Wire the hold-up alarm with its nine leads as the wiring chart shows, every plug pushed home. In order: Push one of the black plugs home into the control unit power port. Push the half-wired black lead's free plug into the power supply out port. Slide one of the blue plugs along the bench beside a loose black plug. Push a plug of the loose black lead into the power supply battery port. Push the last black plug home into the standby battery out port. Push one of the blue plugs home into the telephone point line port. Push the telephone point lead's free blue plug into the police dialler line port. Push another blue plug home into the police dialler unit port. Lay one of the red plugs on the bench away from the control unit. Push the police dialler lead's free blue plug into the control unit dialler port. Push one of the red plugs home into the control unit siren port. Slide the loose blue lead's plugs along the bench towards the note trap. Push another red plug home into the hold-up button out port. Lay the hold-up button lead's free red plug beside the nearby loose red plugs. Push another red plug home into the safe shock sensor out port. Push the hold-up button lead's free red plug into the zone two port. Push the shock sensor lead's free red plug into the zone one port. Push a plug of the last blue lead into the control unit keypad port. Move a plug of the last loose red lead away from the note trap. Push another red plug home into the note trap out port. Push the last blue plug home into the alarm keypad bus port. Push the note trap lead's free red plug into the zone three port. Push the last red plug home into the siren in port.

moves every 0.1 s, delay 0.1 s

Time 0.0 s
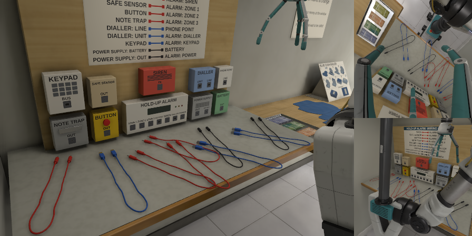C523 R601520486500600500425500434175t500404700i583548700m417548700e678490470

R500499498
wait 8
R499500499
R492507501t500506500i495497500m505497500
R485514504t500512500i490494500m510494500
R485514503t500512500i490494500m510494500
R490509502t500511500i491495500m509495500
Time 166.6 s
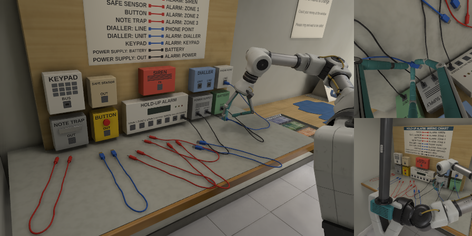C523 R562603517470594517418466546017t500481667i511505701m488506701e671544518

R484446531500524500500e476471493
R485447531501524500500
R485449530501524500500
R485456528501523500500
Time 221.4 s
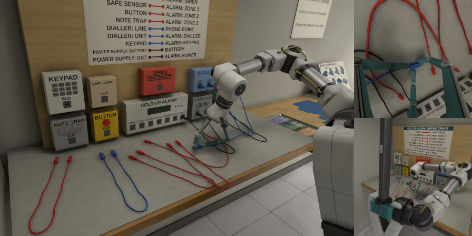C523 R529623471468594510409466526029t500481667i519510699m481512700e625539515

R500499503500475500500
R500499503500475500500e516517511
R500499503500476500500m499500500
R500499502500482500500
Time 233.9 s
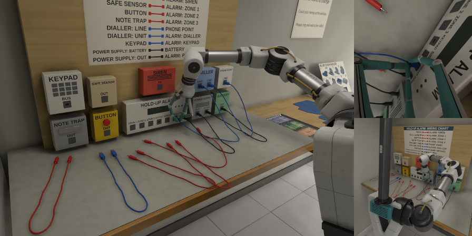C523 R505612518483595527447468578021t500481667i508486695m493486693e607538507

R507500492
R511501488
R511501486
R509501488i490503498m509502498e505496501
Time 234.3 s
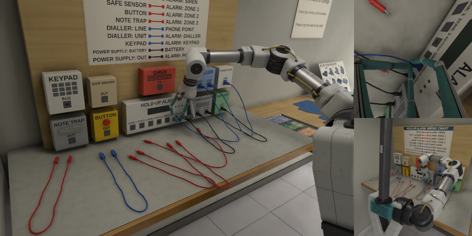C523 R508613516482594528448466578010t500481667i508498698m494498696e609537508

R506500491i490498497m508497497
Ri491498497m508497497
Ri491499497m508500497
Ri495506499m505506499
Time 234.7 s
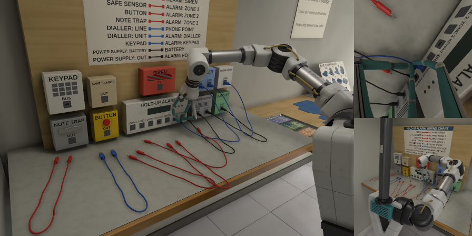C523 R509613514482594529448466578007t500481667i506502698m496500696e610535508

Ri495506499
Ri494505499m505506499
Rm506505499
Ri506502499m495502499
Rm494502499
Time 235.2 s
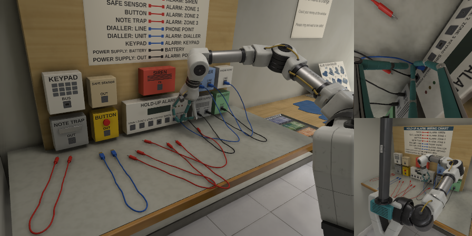C523 R509613513482594528448467578009t500481667i506506698m495503697e610535508

Ri506501498m494502498
Ri507503501m491505501
Ri504502502m494504503
Rm498502503
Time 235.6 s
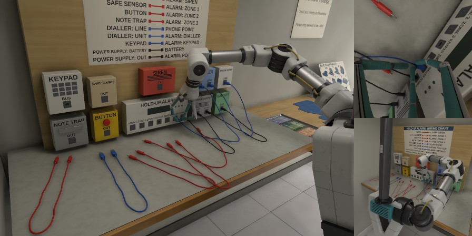C523 R509613514482594528448466578021t500481667i514508698m486507696e610535508

R500499498m500501502
Rm500501502
hold
Rm500500501
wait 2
R499488493500497500500
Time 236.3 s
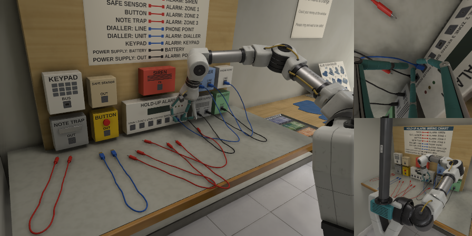C523 R509613513482594528448466578024t500481667i516509699m485509700e610535508

R497479487500494500500
R486476473500489500500
R474482460501484500500
R462491451500481500500
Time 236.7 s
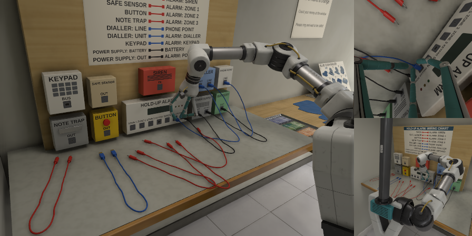C523 R505607507479594527440466573024t500481667i516509699m485509700e608534506

R456497446500480500500
R455499447500480500500e462508476
R457499450500479501500
R462499457500479501500
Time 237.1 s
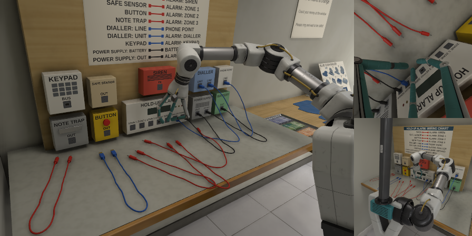C523 R490607491474594521426467558024t500481667i516509699m485509700e596535498

R468500463500480501500
R475500471500483501500
R481499478500487500500
R488498486
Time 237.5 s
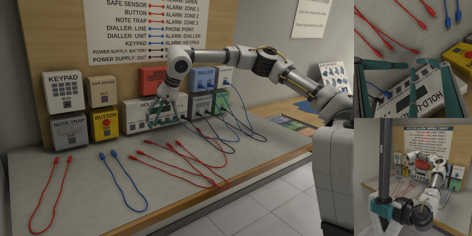C523 R480607480470594515416466542024t500481667i516509699m485509700e589538494

hold
hold
R500499498
hold
hold
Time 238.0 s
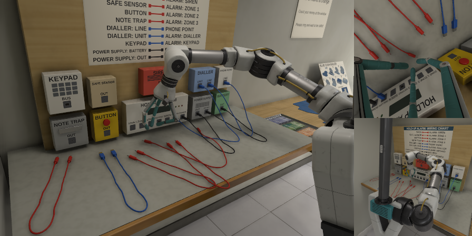C523 R479607479470594514414467539024t500481667i516509699m485509700e587539493

R498513496
R496526494501499501500
R496537494
R497538495
R499532497500499500500
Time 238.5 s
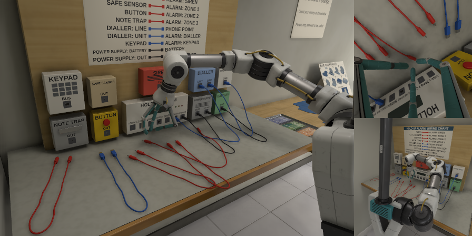C523 R478615478469594515414466538024t500481667i516509699m485509700e586543493

R500524498
R500515499
hold
hold
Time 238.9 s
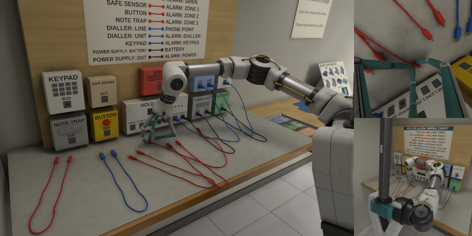C523 R477623477469594514414466538024t500481667i516509699m485509700e585546494

hold
hold
Ri495497501m506497500
hold
Ri494497500m506496500
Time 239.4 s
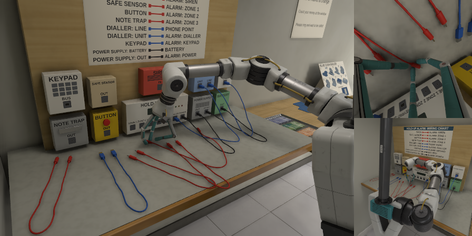C523 R477623478469594514414466538020t500481667i513508700m487508700e585546494

Ri493496500m506496500
Rm506496499
Ri492496499m507495499
Ri490495497m510495497
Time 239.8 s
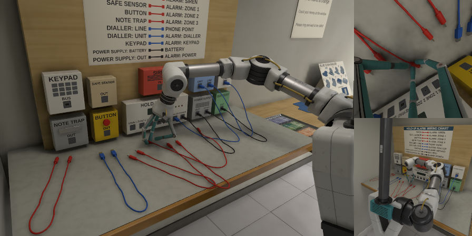C523 R477622477469594514414466538016t500481667i511506701m490505701e585546494

Ri488495496m511495496
Rm511497496
Ri488496496m512498496
Ri487497496m513499496
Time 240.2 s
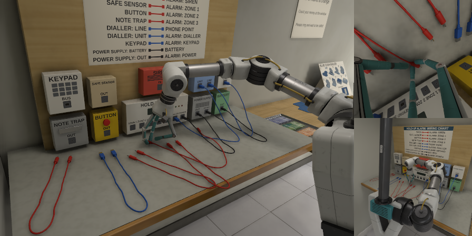C523 R477622478469594514414466538015t500481667i511505701m490504701e585546494

Rm513500496
Rm514501496
Ri490497497
R500497499
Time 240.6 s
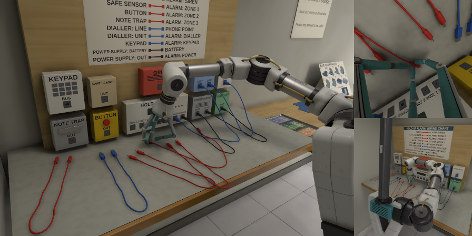C523 R477622478469594514414466538015t500481667i511506701m491505701e585546494

R500487499
R501473499500502500500
R505457501500507500500e504479494
R512452507500513500500e508473495
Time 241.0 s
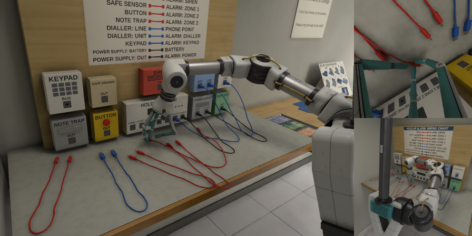C523 R478616478469594515415466540016t500481667i512504701m492507701e586543494

R524463517500518500500e516474503
R534478528500520500500
R540490536500521500500
R542495539500521499500
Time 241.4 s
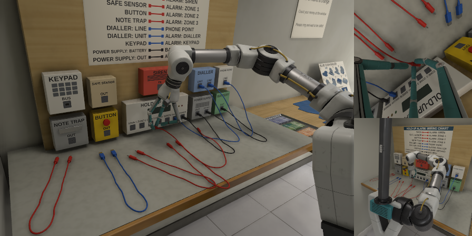C523 R487607486473594521425466556016t500481667i512504701m492507701e593535496

R542498537500521499500
R539501535500520499500
R530507531500520500500
R519512527500518500500
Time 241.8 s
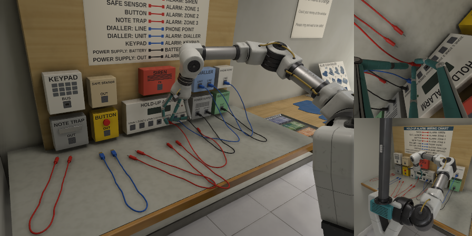C523 R500607498478594526440466572016t500481667i512504701m492507701e603533502

R506516520500513499500
R499515514
R497510507
hold
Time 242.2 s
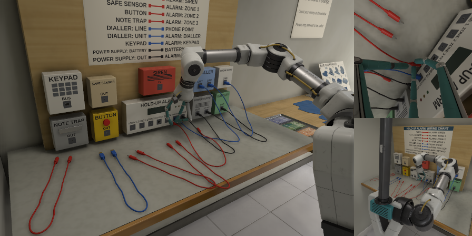C523 R502612504482594528448467579016t500481667i512504701m492507701e603535503

R499501499501500500500
hold
hold
R498498501500506500500
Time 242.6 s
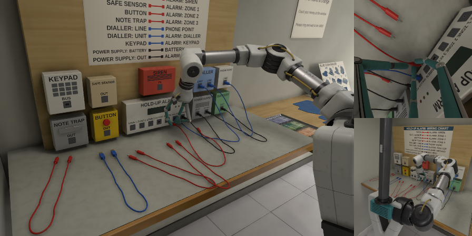C523 R502613504482594529448466578016t500481667i512504701m492507701e602535503

R496498503499512500500e488500492
R494498504499517500500
R494499504499518500500
R496498502499513500500
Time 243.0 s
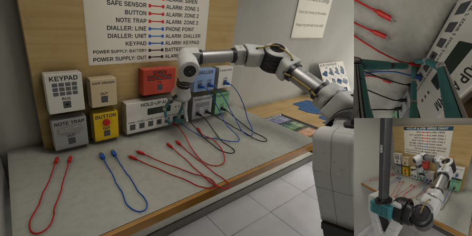C523 R501613506487594530460467586016t500481667i512504701m492507701e598535500

hold
R499499499500503500500
R500499499
hold
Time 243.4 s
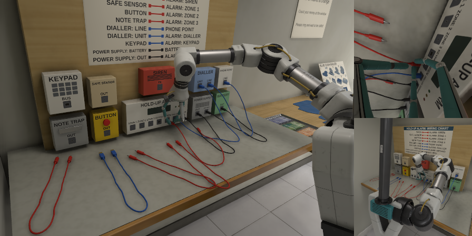C523 R500613506489595530466468588016t500481667i512504701m492508701e597535499

hold
hold
R499499500500501500500
R498499502500502500500
R497500503
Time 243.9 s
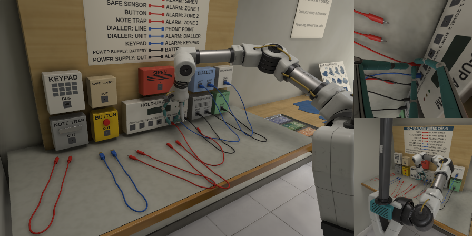C523 R500612507489595530467468589016t500481667i512504701m492508701e597535499

R497500504m510498497
R497499503i489498497m508498497
R497499504m506499498
R497499503
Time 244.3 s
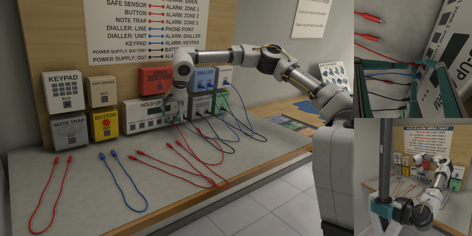C523 R499613508489595530468468589016t500481667i511503701m491508701e596536499

R497499503i491499497m506499498
Rm506498498
hold
hold
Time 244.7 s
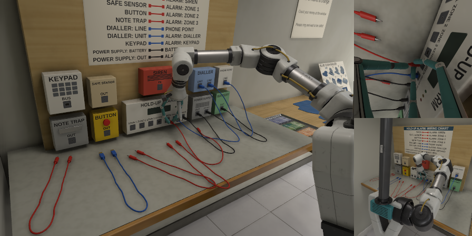C523 R499613509489595530468468589015t500481667i510502700m489507701e595536499

hold
R499498500
R498498502
R497498503
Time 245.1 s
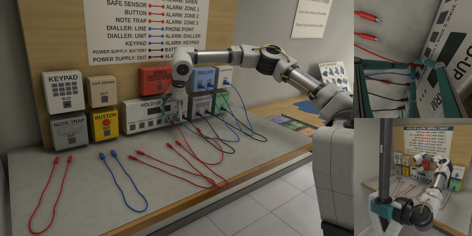C523 R498612510489595530468468589015t500481667i510501700m489506701e595536499

R496498503
R496499503
hold
R498499502
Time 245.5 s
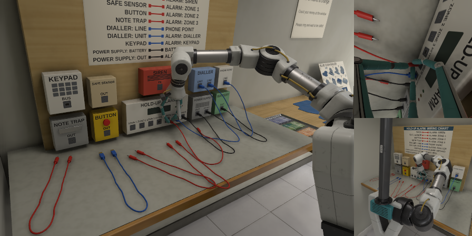C523 R498612511489595530468468589014t500481667i508498699m489506701e594537498

hold
hold
Rm506499498
Rm505499498
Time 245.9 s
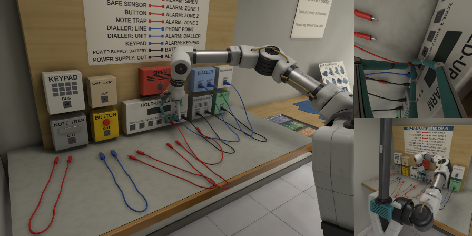C523 R497612511489595530468468589013t500481667i507499699m489506700e594537498

Rm504499498
R501499498m504500499
R503499495m503500499
R504499494
hold
R502499496
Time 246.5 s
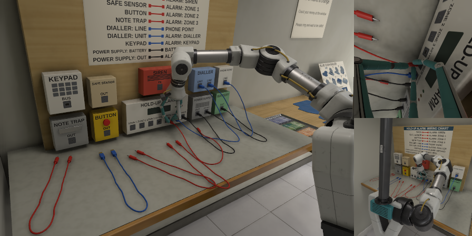C523 R498612510489595530468468589014t500481667i508502700m489509701e595537499

hold
hold
hold
Ri506503499m497502500
Ri505503499m496503500
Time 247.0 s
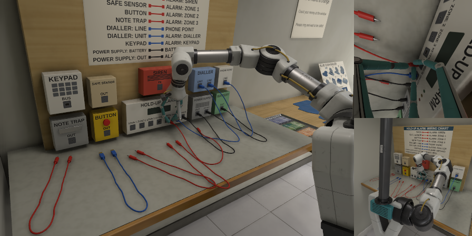C523 R498612510489595530468468589014t500481667i508502700m489509701e595537499

Rm494503500
Ri506504501m498500500
Ri504503501m500498499
Ri502503501m501498499
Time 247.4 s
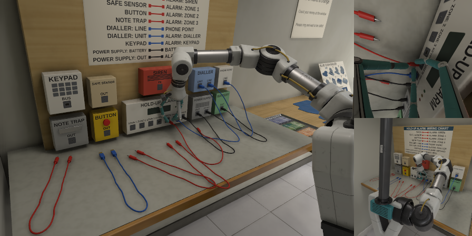C523 R498612510489595530468468589023t500481667i515506699m485511700e595537499

hold
hold
Rm499499500
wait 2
R504501495501494500500
R508502492501487500500
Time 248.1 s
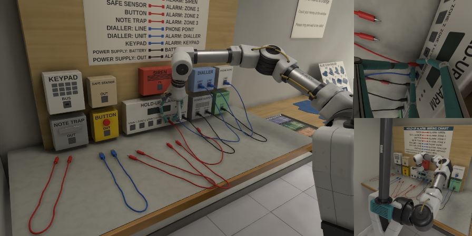C523 R498613510489595530467468589023t500481667i515509700m485508700e595537499

R510503491502481500500
R510503492501480501500
R507502493501485501500
hold
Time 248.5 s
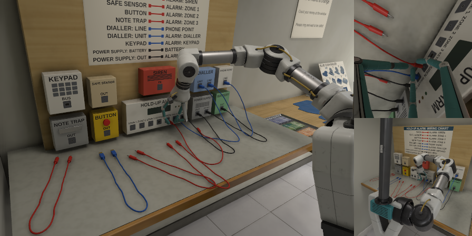C523 R501614507482594529450466580023t500481667i515509700m485508700e601536503

hold
R500499498
hold
hold
hold
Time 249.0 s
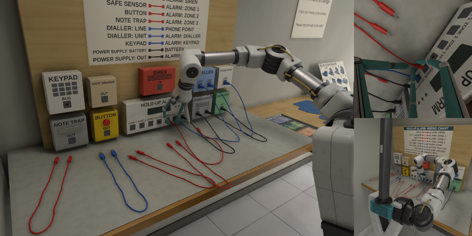C523 R501614507481594529448466578023t500481667i515509700m485508700e602536503

Ri493496500m508495499
Ri489494497m510494497
Ri489494497m510494497
Ri488494496m510495497
Ri488495495m511496497
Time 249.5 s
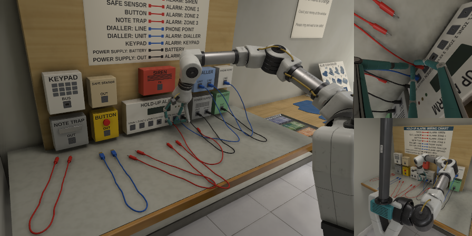C523 R501614507481594529448466578011t500481667i508503698m492504698e602536503

Ri487495494m512496496
Ri486497495m514497495
Ri485498494m515497494
Ri485499494m515498494
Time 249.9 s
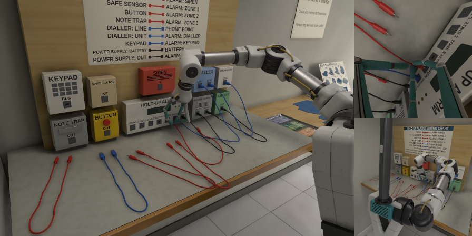C523 R501614507481594529448466578009t500481667i506502697m493503698e602536503

Ri484500494m516499494
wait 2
R499497498
R497495498
R496494500
R495495502
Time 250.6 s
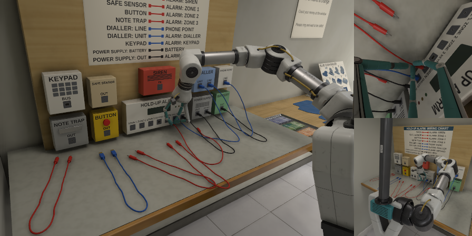C523 R501613507481594529448466578009t500481667i506503697m493503698e602536503

R495497506
R494498509
R493498511i491497498
R492497511i491498498
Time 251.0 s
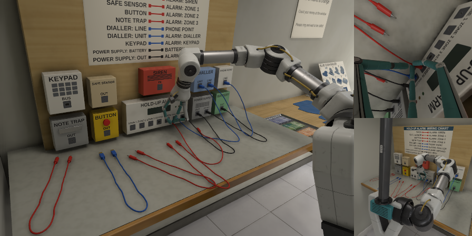C523 R499613508482594528448466578008t500481667i506500697m493500697e601537503

R490496513i491501499m515504496
R489497515i489506499m509508499
R490498514i491509500m508511500
R492500512i494511501m507514500
